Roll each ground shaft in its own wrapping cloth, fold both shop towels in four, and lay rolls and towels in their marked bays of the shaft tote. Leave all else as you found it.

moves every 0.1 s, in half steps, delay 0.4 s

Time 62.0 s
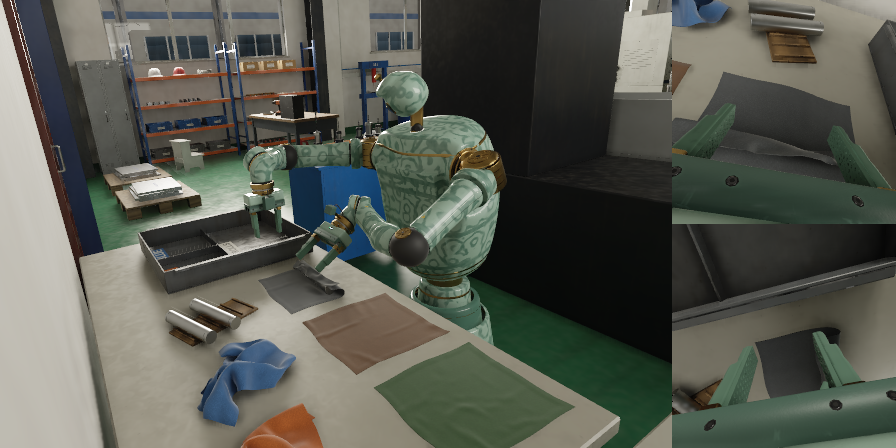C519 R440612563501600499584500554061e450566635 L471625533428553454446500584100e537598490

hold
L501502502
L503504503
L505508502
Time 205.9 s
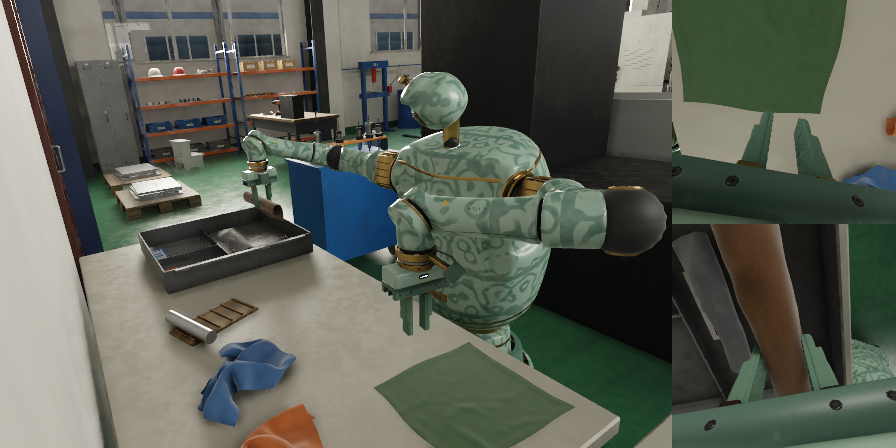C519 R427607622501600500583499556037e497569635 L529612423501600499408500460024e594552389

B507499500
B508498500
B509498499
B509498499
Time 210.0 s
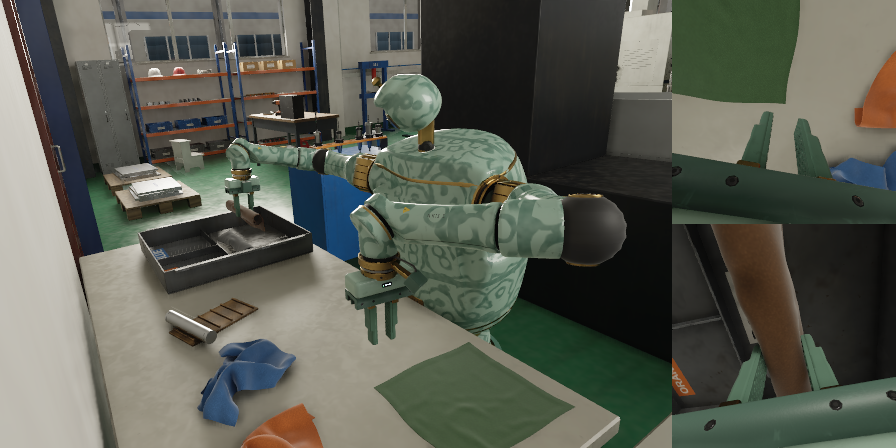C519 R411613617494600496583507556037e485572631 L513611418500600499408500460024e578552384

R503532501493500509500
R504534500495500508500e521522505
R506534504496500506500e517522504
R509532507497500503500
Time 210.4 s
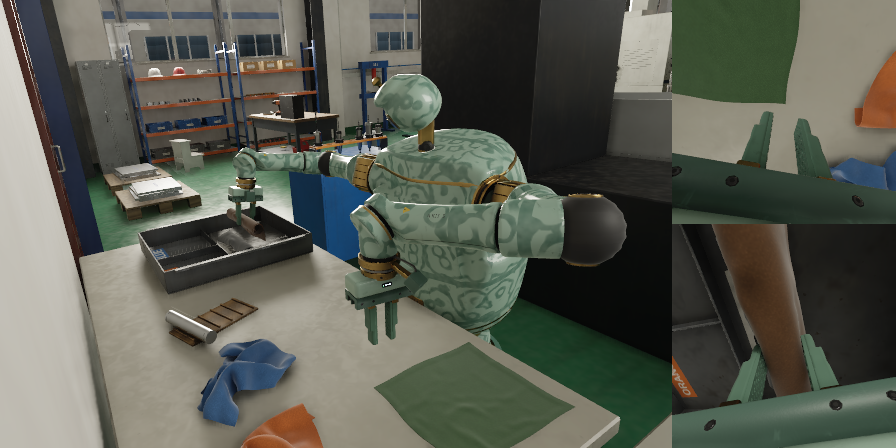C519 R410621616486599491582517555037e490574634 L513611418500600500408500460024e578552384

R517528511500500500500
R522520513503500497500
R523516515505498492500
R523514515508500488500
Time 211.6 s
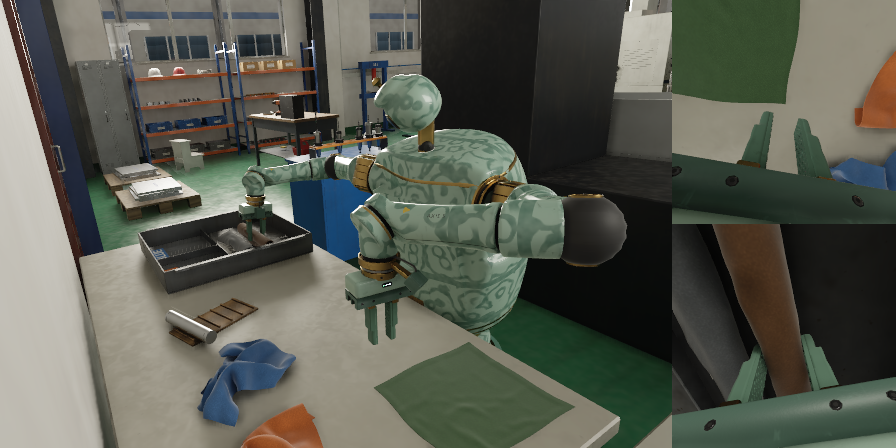C519 R417637621492600494582510556036e494577635 L513611418500600499408500460024e578552384

hold
R500496500502500499500
hold
hold
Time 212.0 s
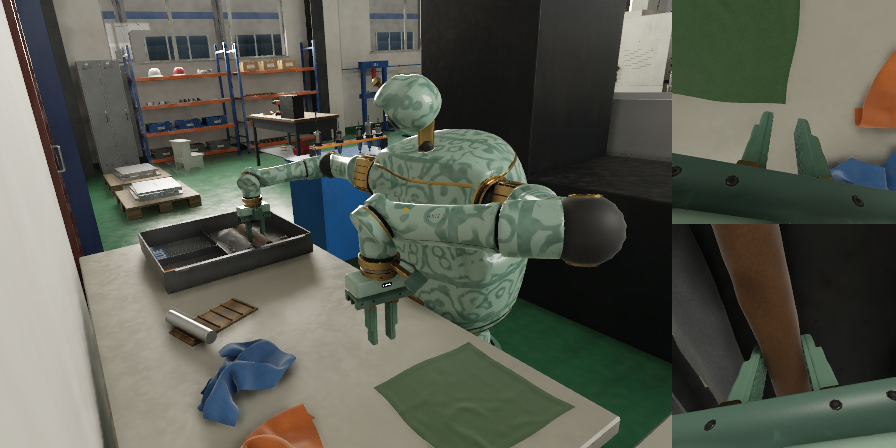C519 R418638621499600499583502556036e490575634 L513612418500600499408500460024e578552384

hold
hold
R502498499
R502500499
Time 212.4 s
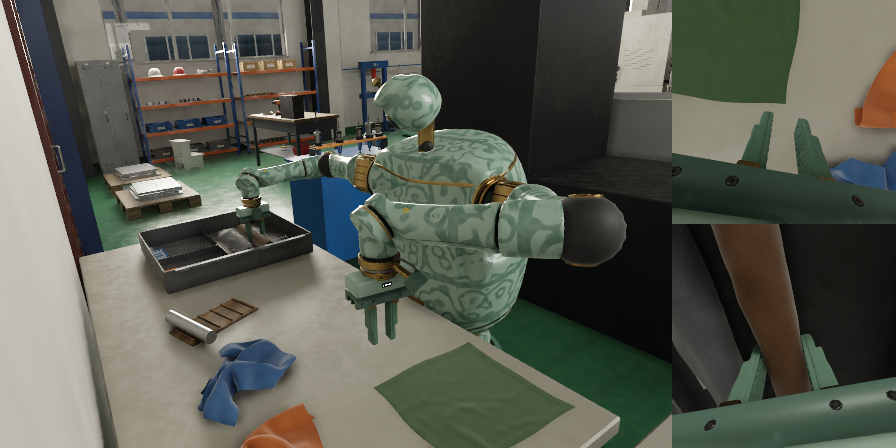C519 R418638621500600500583500556037e489575633 L513611418500600499408500460024e578552384

hold
R500500500
R500500500
R500502500
R500496500
hold
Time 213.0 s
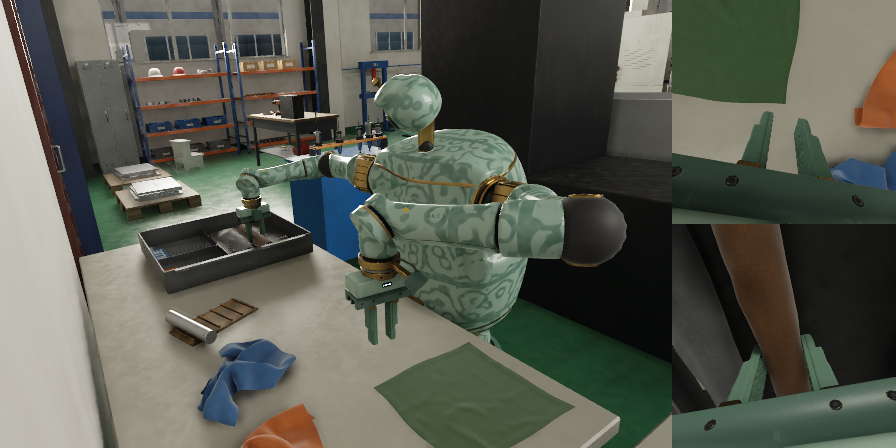C519 R418638621500600500583500556037e489575633 L513611418500600499408500460024e578552384

hold
hold
hold
hold
R503498501
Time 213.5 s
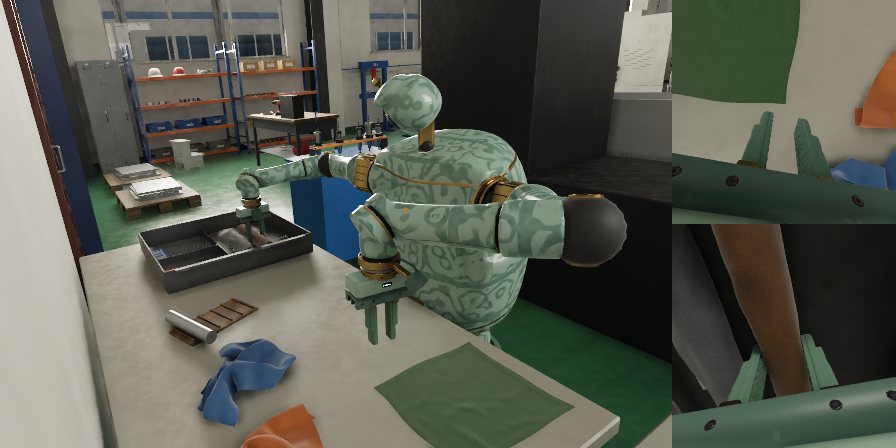C519 R418638621500600500583500556037e489575633 L513612418500600499408500460024e578552384

R503500501
hold
hold
R500502500500500500514
R500502500500500500508
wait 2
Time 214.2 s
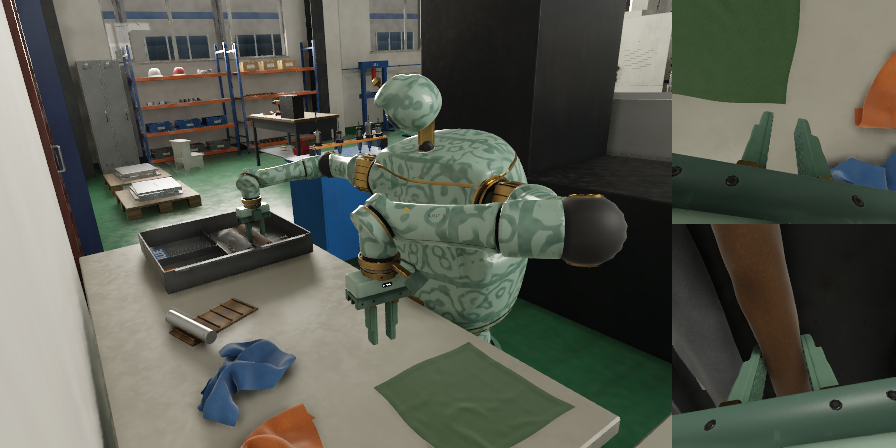C519 R418638621500600500583500556037e489575633 L513611418500600499408500460024e578552384

hold
hold
hold
R502498499500500500510
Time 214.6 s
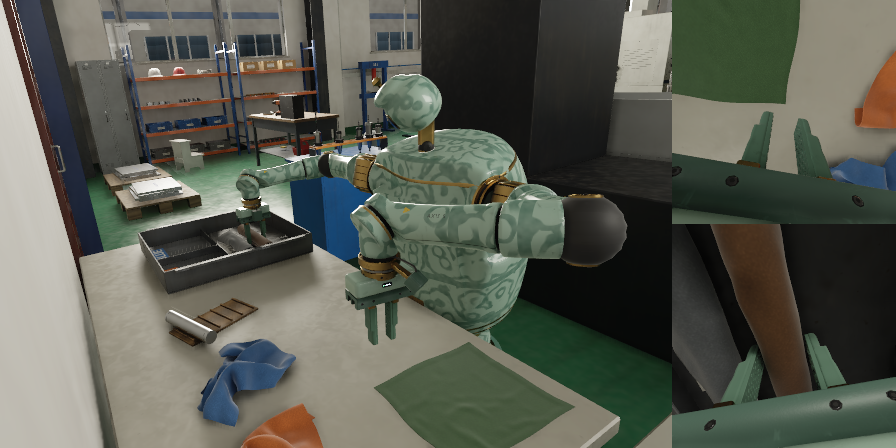C519 R418639621500600500583500556045e489575633 L513611418500600499408500460024e578552384

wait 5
R501482502
R500462500
R500444500
R499434496
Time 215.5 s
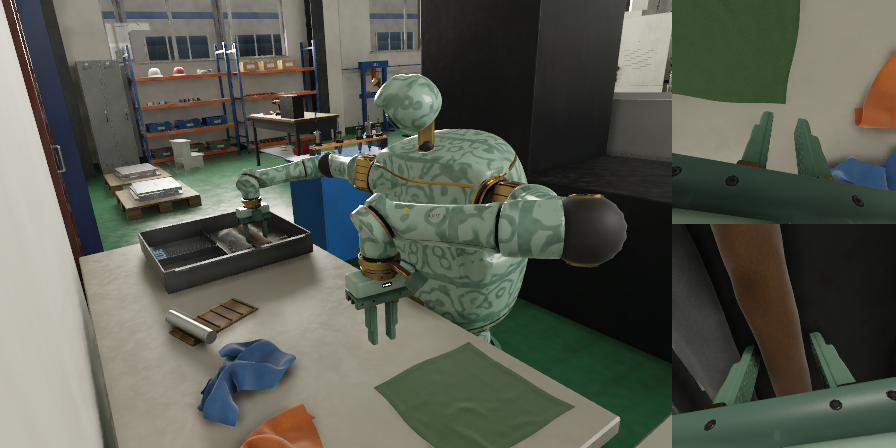C519 R418638621500600500583500556055e489575633 L513611418500600499408500460024e578552384

R497424480
R495422459
R492434441
R491452431
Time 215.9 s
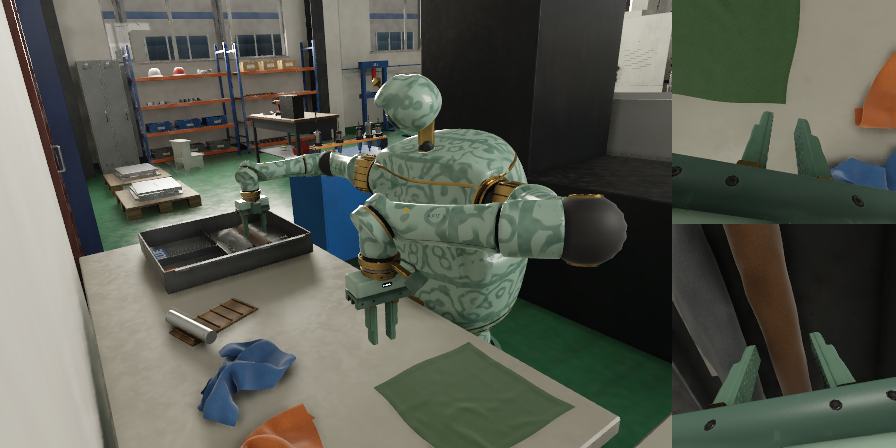C519 R418630621500600500583500556055e490574633 L513611418500600499408500460024e578552384

R491472426499498498500
R492488424499494498500
R493494421500494500500
R493494421500494500500
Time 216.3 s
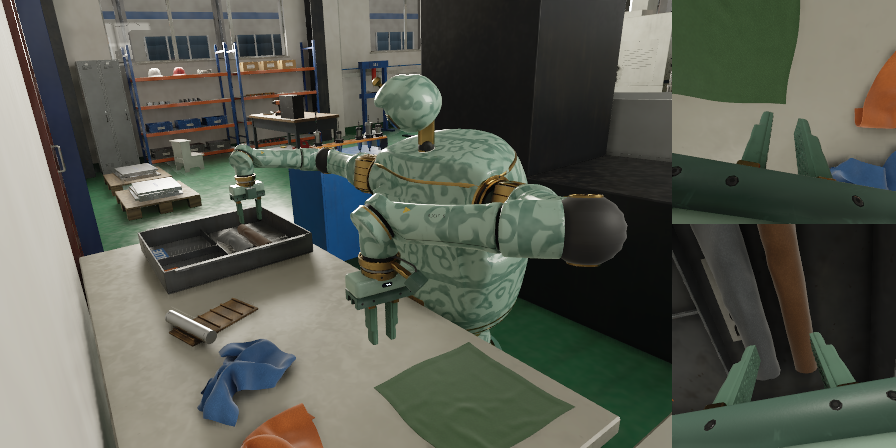C519 R416615612500600500583500556055e486571632 L513611418500600499408500460024e577552384

R494494417498494501500
R493498415498494501500
R492498413500494500500
R493496410500494500500
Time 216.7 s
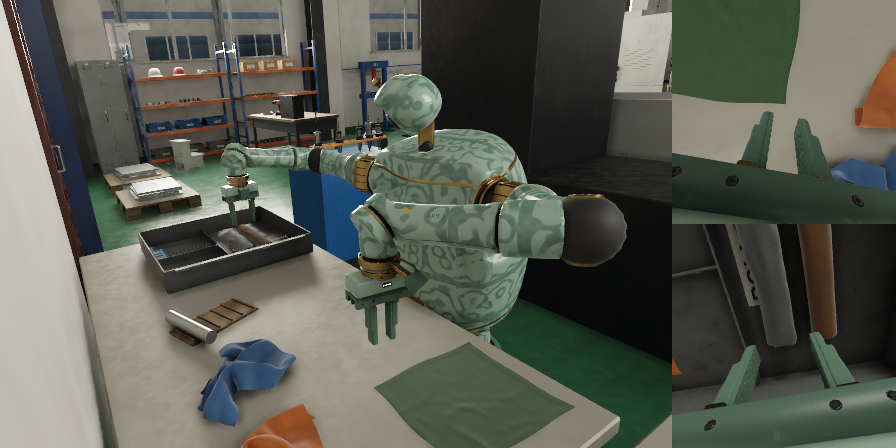C519 R414613596500600501581500559055e479569628 L513611418500600499408500460024e577552384

R493496409498494501500e454486460
R492496407498494501500
R492494407498494501500
R494498406499494498500
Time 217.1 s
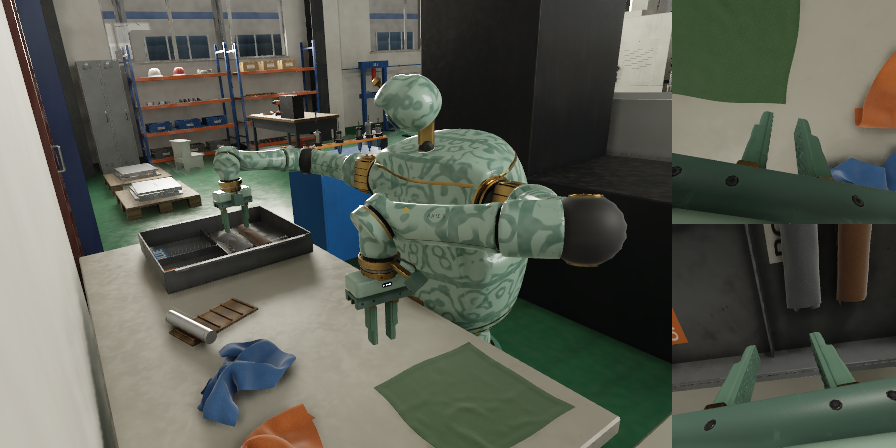C519 R412612578500600501578499562055e471568622 L513611418500600499408500460024e577552384

R494498406500494500500
R494498406498494501500
R495498408498494501500
R495498410498494501500
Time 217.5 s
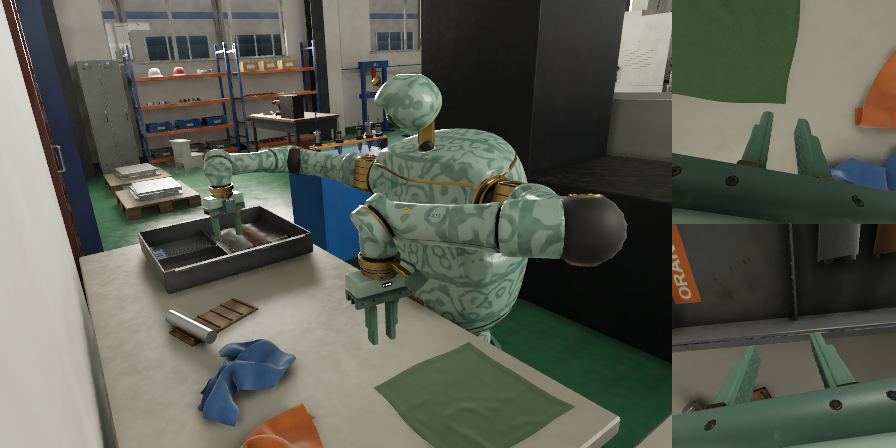C519 R410611558500600500576500565055e461565612 L513611418500600499408500460024e578552384

R493500410498494501500
R493500410498494501500
R494502412500494500500
R494502412500494500500
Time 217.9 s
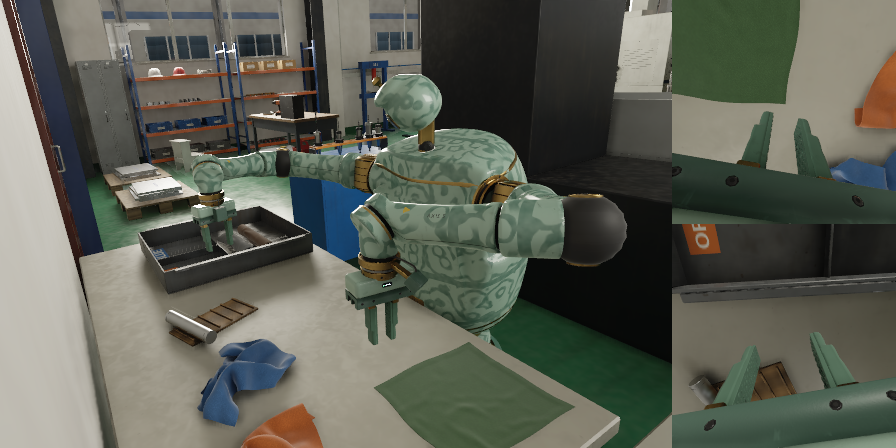C519 R409611538501600500573499569055e452564599 L513611418500600499408500460024e577552384

R494504412499494503500
R494506412499494503500
R492508413498494501500
R493510415498494501500
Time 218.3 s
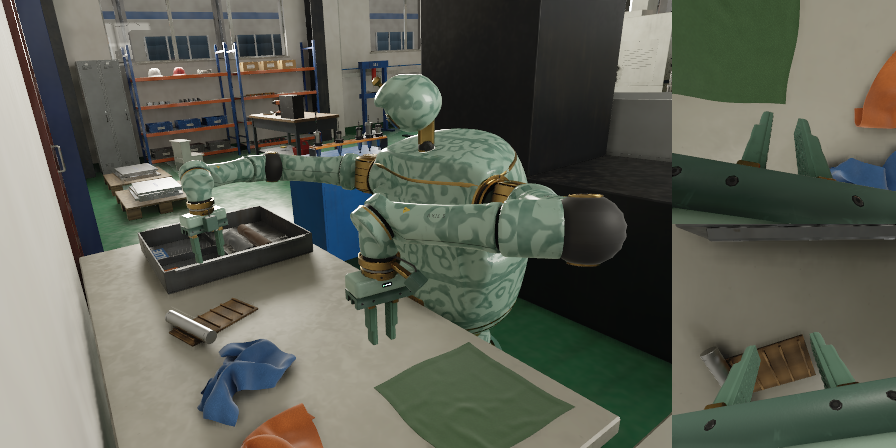C519 R407612519501600500570499572055e446564583 L513611418500600499408500460024e577552384

R495514414499494503500
R495514414501494502500
R494512423500494500500
R496510435498494501500
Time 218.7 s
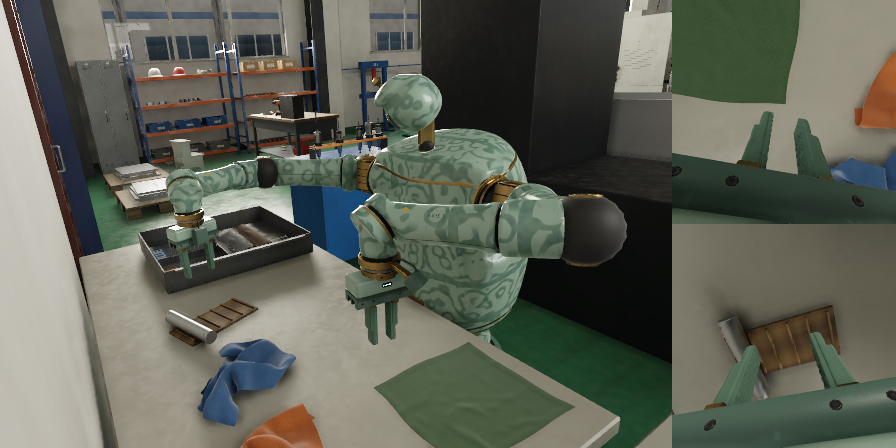C519 R406614501501600500567499575055e443564565 L513611418500600499408500460024e577552384

R497506452
R496502467499498503500
R498500484
R500500494
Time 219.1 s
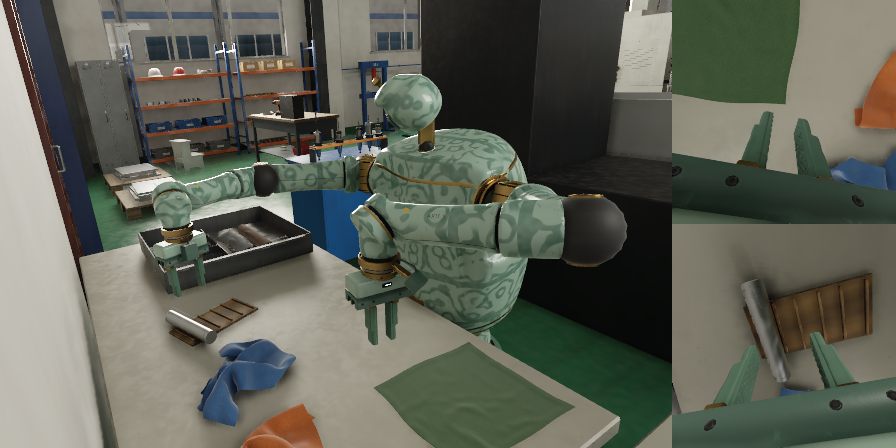C519 R404617484501600500563499577055e445565546 L513612418500600499408500460024e577552384

hold
hold
R501506502
R501514502
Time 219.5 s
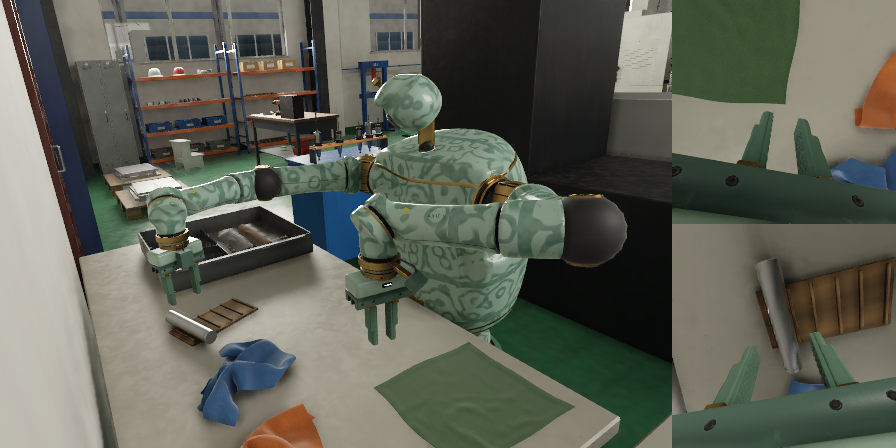C519 R404617478501600500562500578055e447565536 L513612418500600499408500460024e577552384

R500524500
R499532498
R499538498
R500540500
R500540500
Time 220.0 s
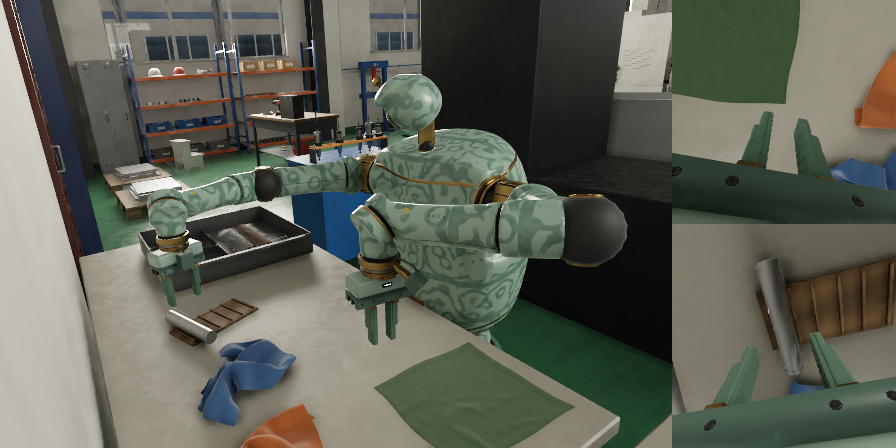C519 R404619478500600500562500578055e447566536 L513612418500600500408500460024e578552384

R500540500
R500536500
R500530500
R503522501
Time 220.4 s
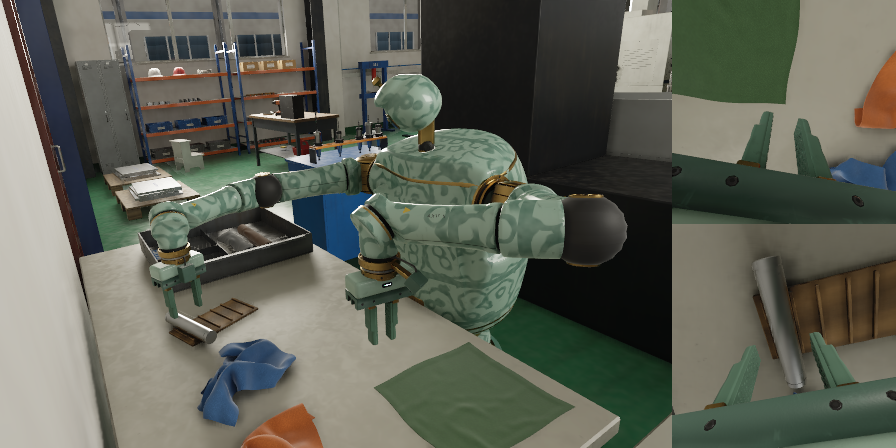C519 R404627477500600500562500578055e447570535 L513612418500600500408500460024e578552384

R503514501
R501508502
hold
hold
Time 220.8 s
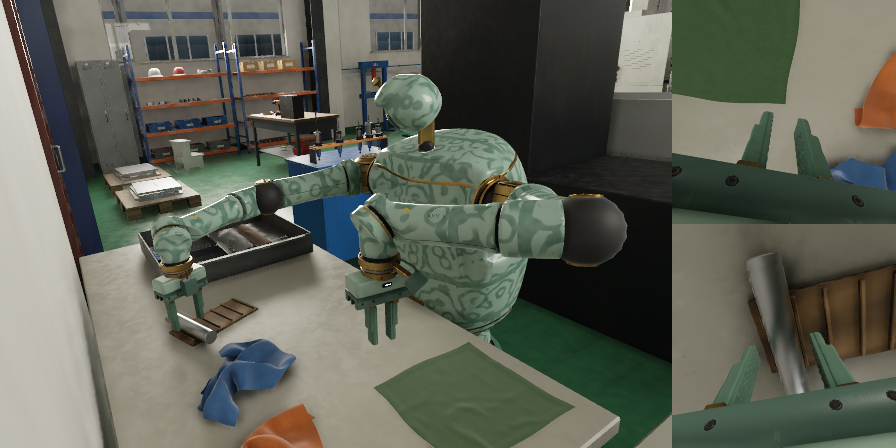C519 R403635477501600500562500578055e448575535 L513612418500600500408500460024e578552384

hold
R500498500500500500460
R500498500500500500460
R501498502500500500460
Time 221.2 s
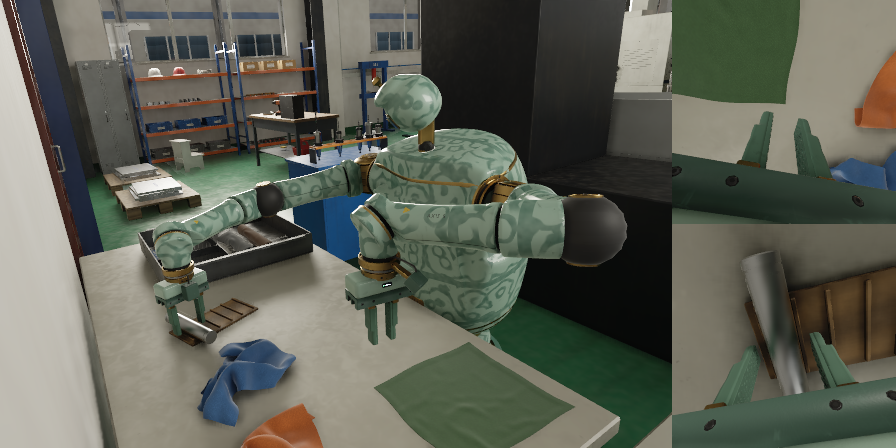C519 R403637477500600500562500578055e448576535 L513612418500600500408500460024e578552384

hold
hold
hold
hold
hold
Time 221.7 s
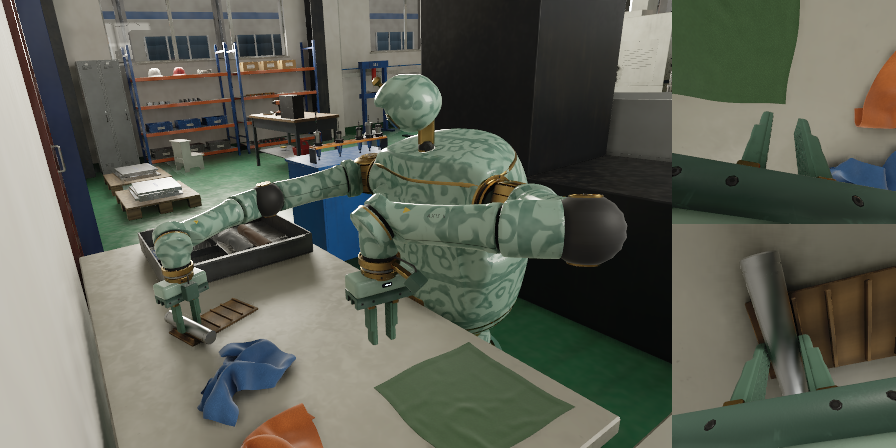C519 R403637477500600500562500578032e448576535 L513612418500600500408500460024e578552384

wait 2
R501484502
R503470501
R504452500501498502500
R510440503
R522430507
R536430510
R547442512
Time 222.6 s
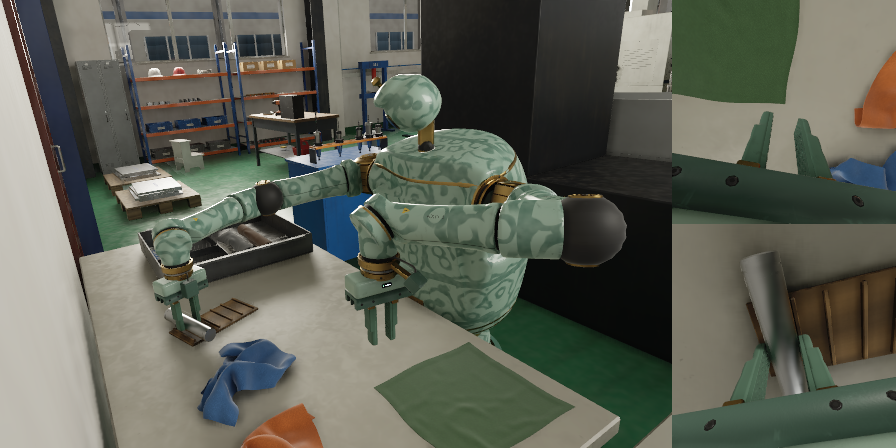C519 R403635477500600500562500578032e448575535 L513612418500600500408500460024e577552384

R552458512501502497500
R552478508501504497500
R554492501500508500500
R557496493500510500500
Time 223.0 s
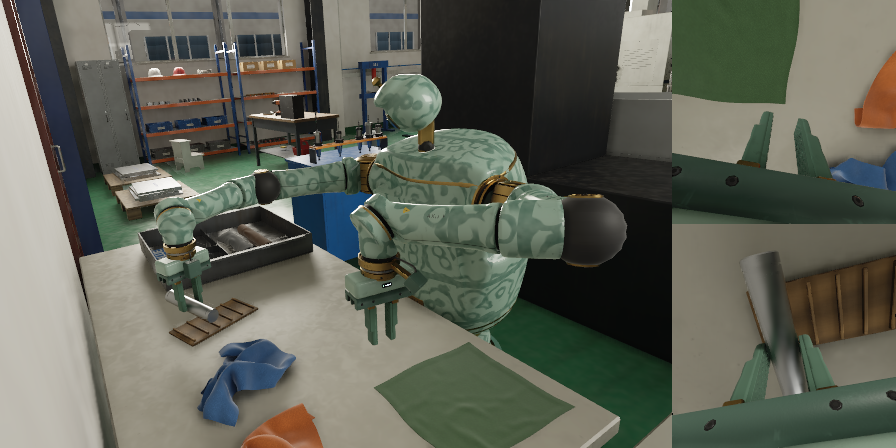C519 R407622478499600500562500579032e446568541 L513612418500600500408500460024e578552384

R560496488499510498500
R564498482499510498500
R569498480500510500500
R572498476500510500500
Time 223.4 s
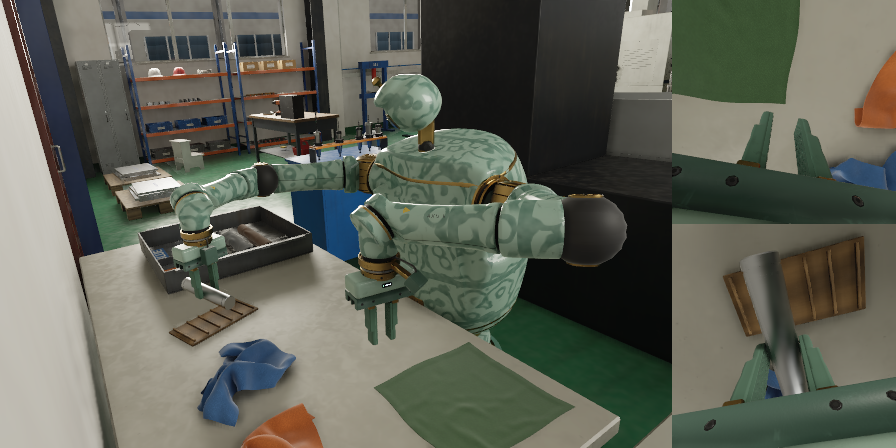C519 R418617480499600500564500577032e444565547 L513612418500600500408500460024e578552384

R573496472500508500500
R575498471499508498500
R575498471499510498500
R574500474500510500500
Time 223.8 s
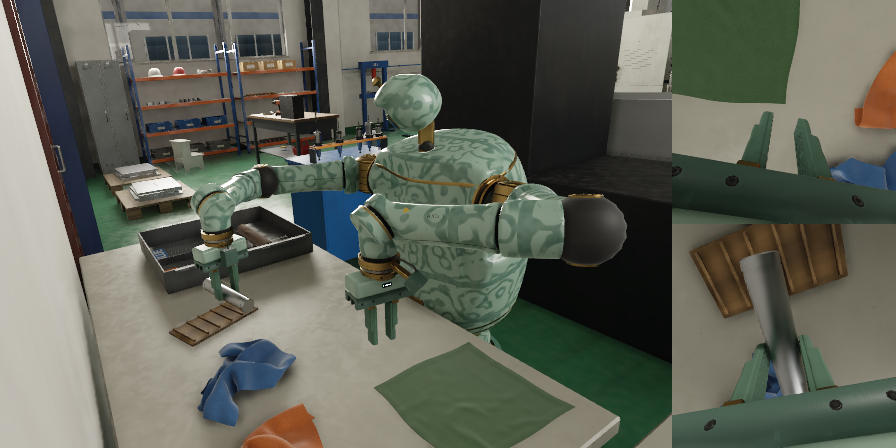C519 R431617476499600500570500572032e444567547 L513612418500600500408500460024e578552384

R572500475500510500500
R570500477500510500500
R567502480500510500500
R565510486500510500500
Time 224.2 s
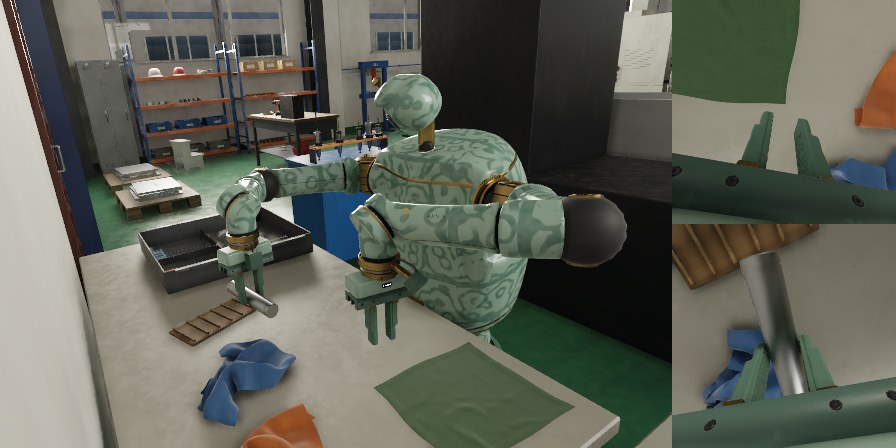C519 R446617470500600500575500567032e445568542 L513612418500600500408500460024e577552384

R560520488499510498500
R554526490499508498500
R547526493500506500500
R535518495500506500500
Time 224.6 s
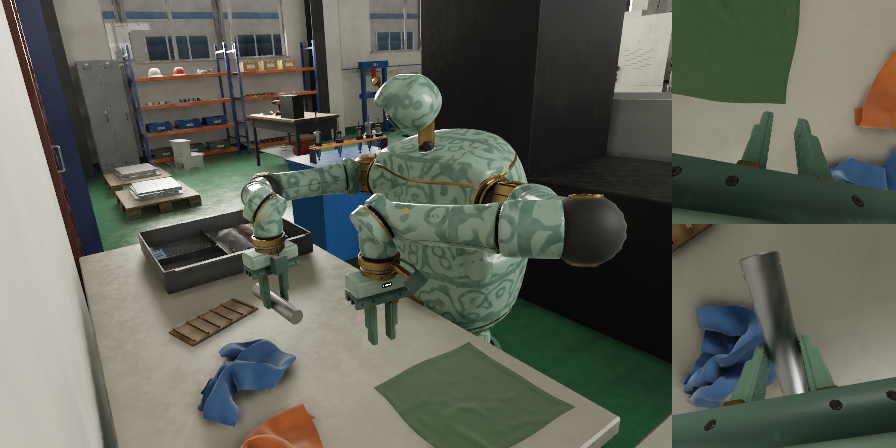C519 R461618465499600500579500561032e447570535 L513612418500600500408500460024e577552384

R525512499
R513504499500502500500
hold
R503498501
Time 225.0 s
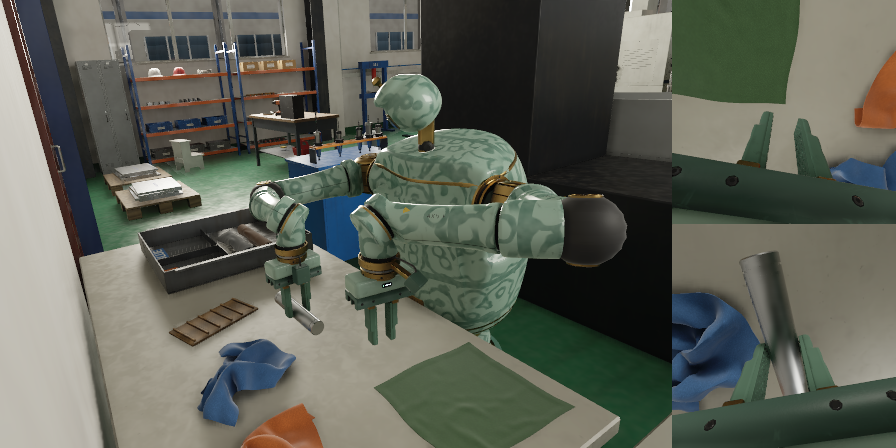C519 R472623463500600500583500556032e449575531 L513612418500600500408500460024e577552384

hold
hold
B499503500
B496508500
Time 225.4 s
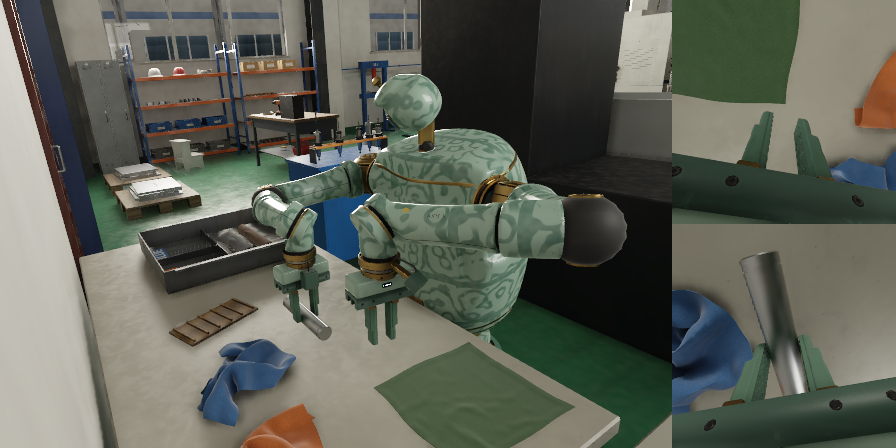C519 R475625462500600500584500554032e450577529 L513612418500600500408500460024e578552384

B493514500
B490520500
B487525500
B484530499
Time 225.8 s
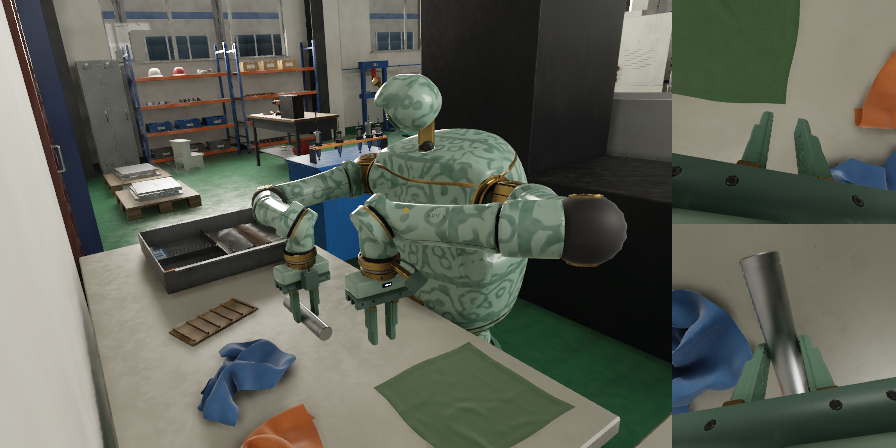C519 R475626462500600500584500554032e451577529 L513612418501600499408500460024e578552383

B482535499
B481539500
R502496499 B479543500
B477546500
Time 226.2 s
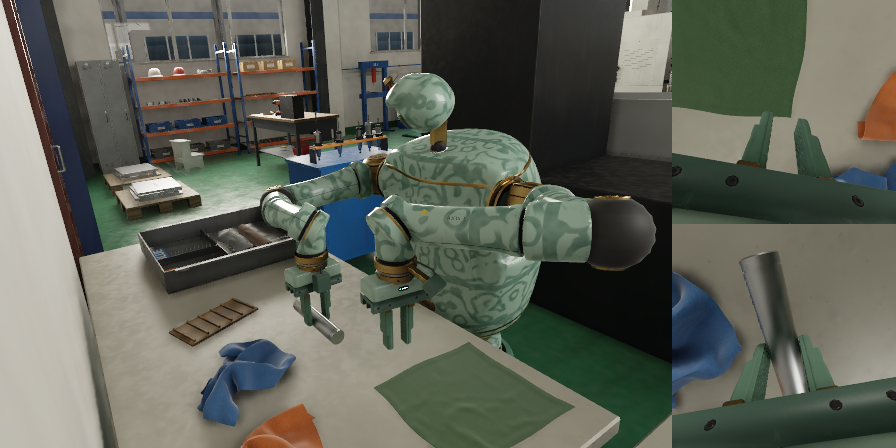C519 R483626457500600500584500554032e458577525 L521612413501600499408500460024e585552379

B476547499
B475549499
B475549500
B475549500
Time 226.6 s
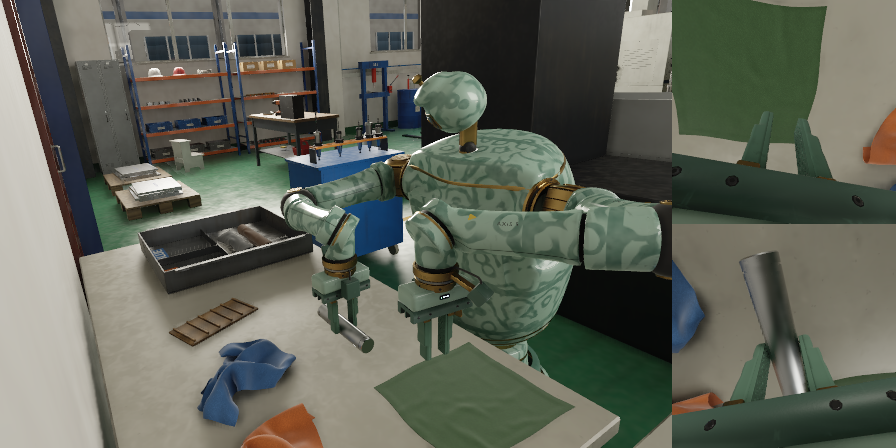C519 R498626448500600500584500554032e473577515 L536612404501600499408500460024e601552370

B476549500
B477547499
B477545499
B479541500
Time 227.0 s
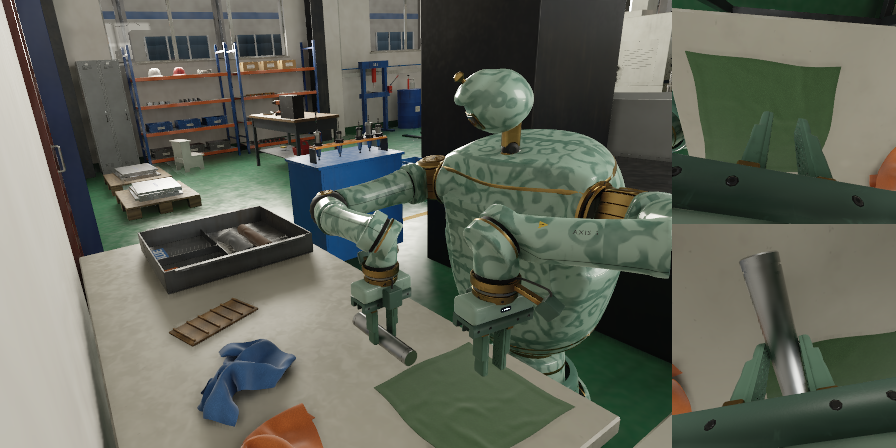C519 R517626437500600500584500554032e493577504 L555612392500600500408500461024e620552358

B481537500
B483533500
B486528500
B489523500
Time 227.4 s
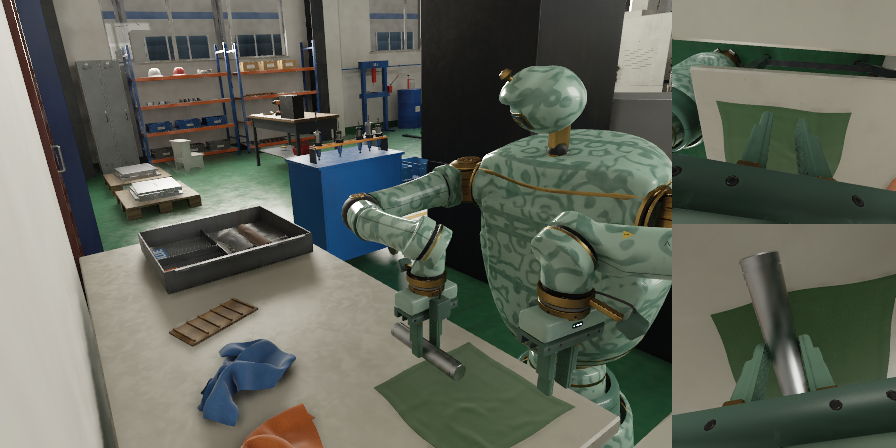C519 R536626425500600500584500553032e512577493 L574612381500600500408500461024e638552346

B491517500
B494511500
B497506500
hold
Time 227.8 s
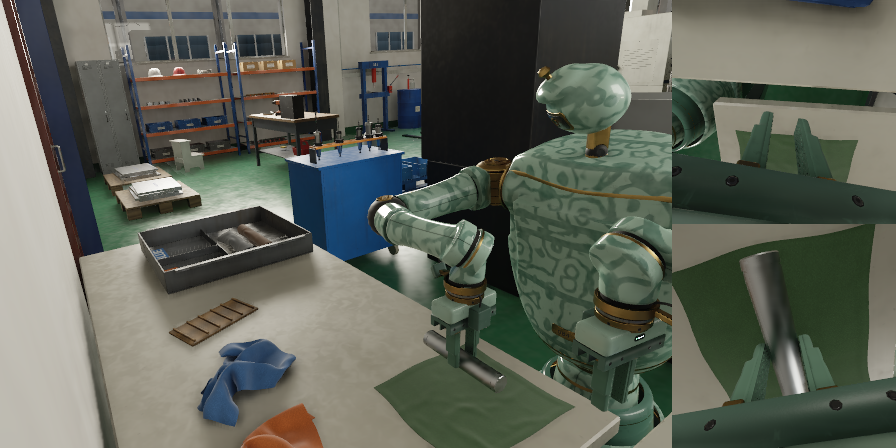C519 R550625417500600500584500553032e525577485 L588612372500600500408500461024e652552338

hold
hold
hold
R503502501
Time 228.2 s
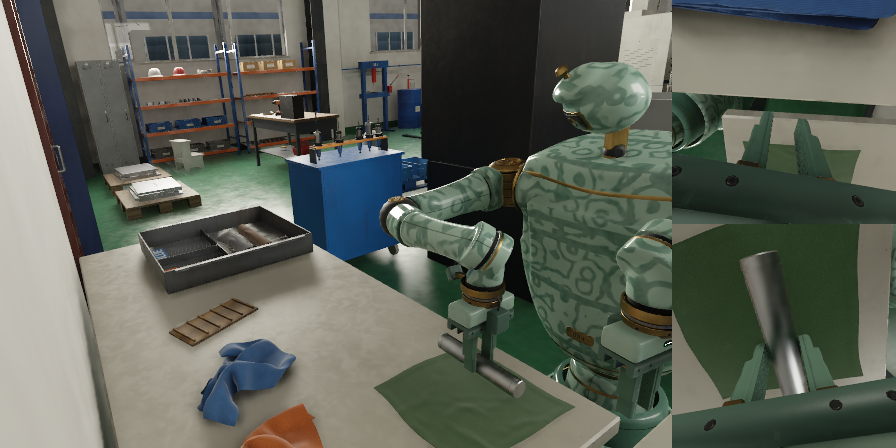C519 R555625414500600500585500553032e530577481 L593611369500600500408500461024e657552335

R503508501
R503514503
R503518503
R503522503
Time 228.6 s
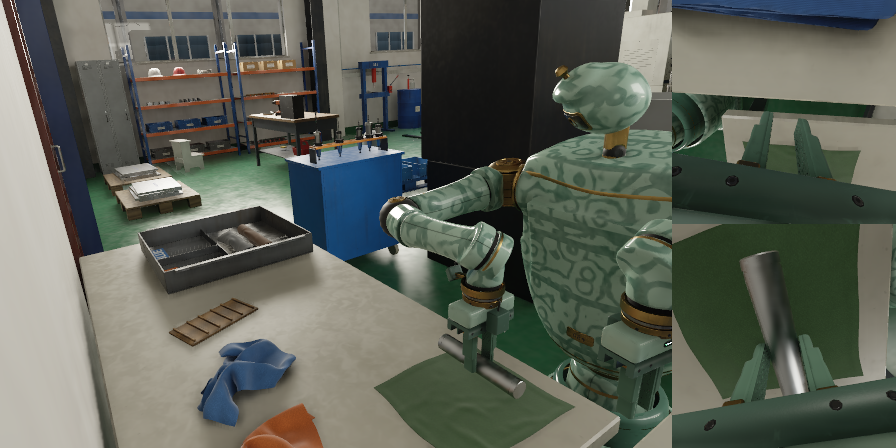C519 R555626414500600500585500553032e530577481 L593612369500600500408500461024e657552335

R503524503
R501524504
R501524504
R501522502499500498500
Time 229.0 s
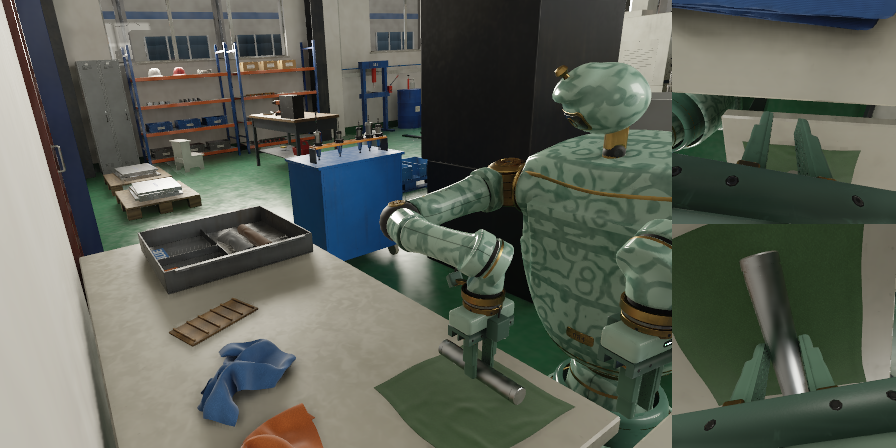C519 R555630414500600500585500553032e531579482 L593612369500600500408500461024e657552335

R501518502
R501512502
R503508501
hold
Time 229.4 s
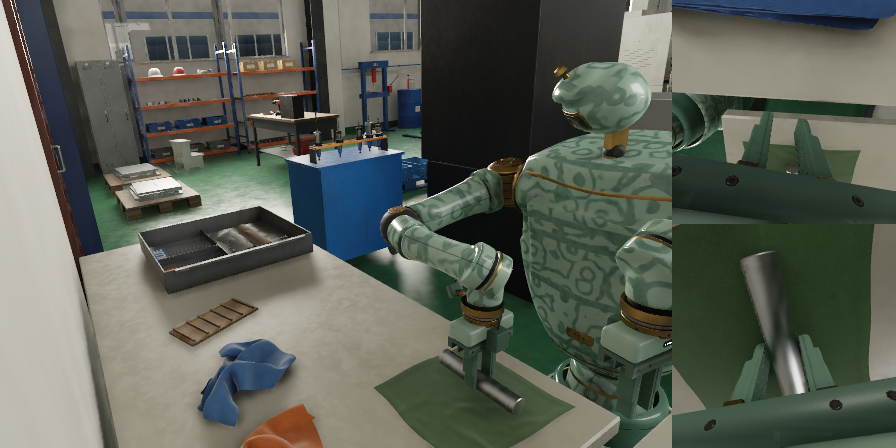C519 R556635415500600500584500554032e531583482 L593612369500600500408500461024e657552335

hold
R500500500500500500514
R500500500500500500513
hold
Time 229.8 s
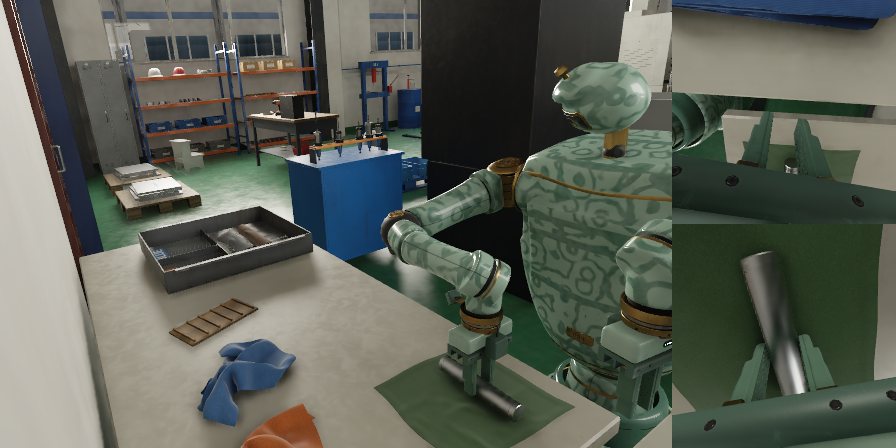C519 R556638415501600500585499553033e531585483 L593611369500600500408500461024e657552335

R501500502
hold
hold
hold
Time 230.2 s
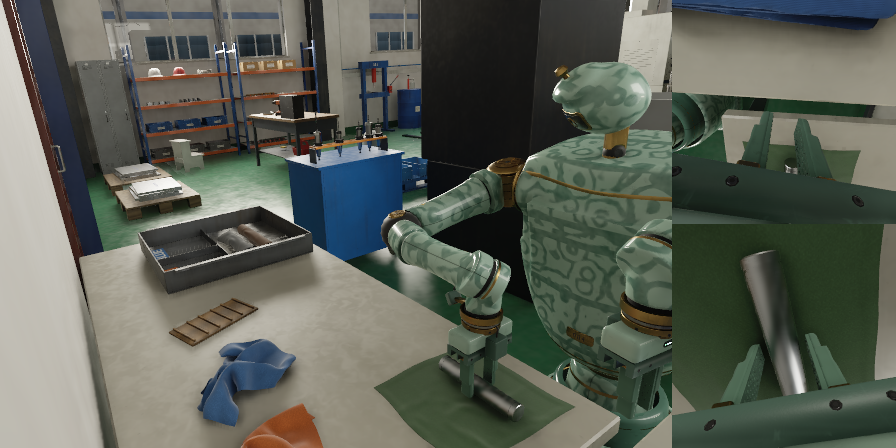C519 R556639415501600500584499553045e531586483 L593612369500600500408500461024e657552335

R500484500 L499502509
R500470500 L497506520
R503458501 L493510533
R503454503 L492514540
R502466506 L489516545500498500500
R502482510 L490520547500496500500
R507492523 L489522549500494500500
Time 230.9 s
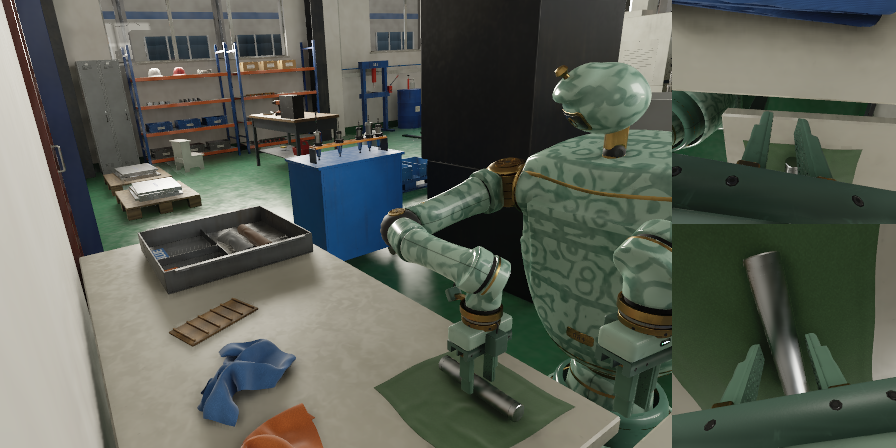C519 R555636415501600500585500553045e531584483 L592612371500600500408500461024e656552335

R512496536 L489524549500494500500
R514498548 L489526549500494500500
R514498553 L489528549501492502500
R516498552 L488528547501492502500
